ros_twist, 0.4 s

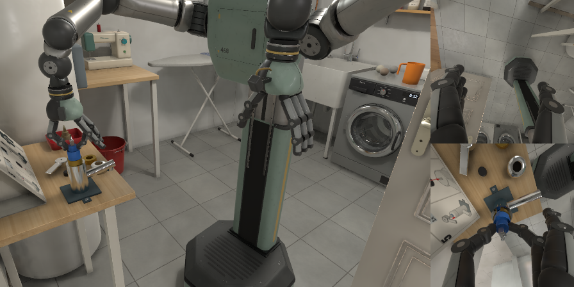R 620 -208 165, -2 1 -100, -87 49 2, 17, tips 0 -18 144, 23 78 145, 0 16 145, -23 84 143. L 422 333 332, 0 0 -100, 0 -100 0, 126, tips 0 76 145, 23 -74 147, 0 -74 147, -23 -74 147. Base. Camera 913 622 573, -67 -60 -44, -68 73 5

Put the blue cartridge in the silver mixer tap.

right_twist: {linear: {x: 0.002, y: 0.001, z: -0.023}, angular: {x: 0.00, y: 0.00, z: 0.00}}
right_gripper: {position: 0.002}
right_thumb: {thumb_x: 0.000, thumb_y: 0.000, thumb_z: 0.000}
right_index: {index_x: 0.000, index_y: 0.000, index_z: 0.000}
right_middle: {middle_x: 0.000, middle_y: 0.000, middle_z: 0.000}
right_ring: {ring_x: 0.000, ring_y: 0.000, ring_z: 0.000}
left_twist: {linear: {x: 0.000, y: 0.000, z: 0.000}, angular: {x: 0.00, y: 0.00, z: 0.00}}
left_gripper: {position: 0.126}
left_thumb: {thumb_x: 0.000, thumb_y: 0.000, thumb_z: 0.000}
left_index: {index_x: 0.000, index_y: 0.000, index_z: 0.000}
left_middle: {middle_x: 0.000, middle_y: 0.000, middle_z: 0.000}
left_ring: {ring_x: 0.000, ring_y: 0.000, ring_z: 0.000}
cmd_vel: {linear: {x: 0.000, y: 0.000}, angular: {z: 0.000}}
